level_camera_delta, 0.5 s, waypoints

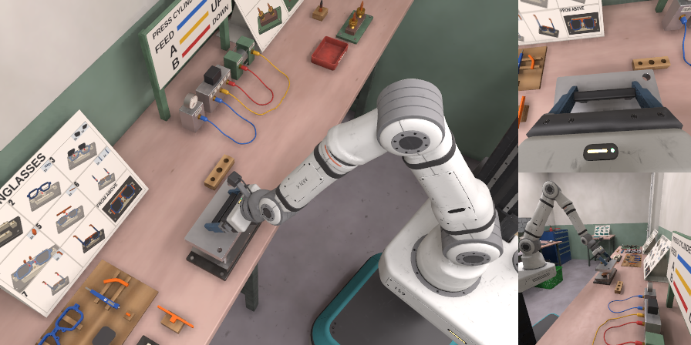R -98 1054 587, -61 71 35, 49 0 87, 100. Base. Camera 1177, 0 83 55, 100 0 0

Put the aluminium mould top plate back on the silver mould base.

R509506500500500500487 B500500500
